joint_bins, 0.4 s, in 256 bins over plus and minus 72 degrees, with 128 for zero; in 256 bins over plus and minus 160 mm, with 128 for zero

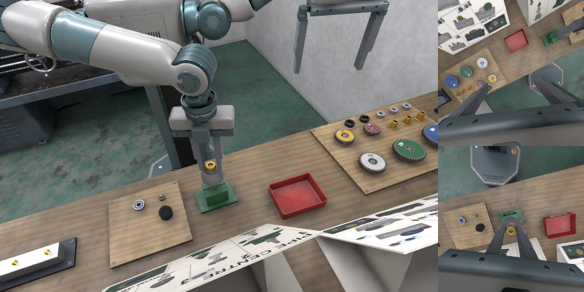R joints 115 -16 -109 73 -59 74 83, 523 233 159, 0 0 -100, 4 100 0, 33. L joints 13 117 5 114 122 -96 23, 377 517 326, 0 0 -100, 0 -100 0, 128. Torso joints 680. Base. Camera 917 305 644, -68 -8 -73, -2 100 -8

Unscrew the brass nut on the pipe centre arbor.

122 131 136 129 118 134 72 28 128 128 128 128 128 128 128 255 128 128 128 128
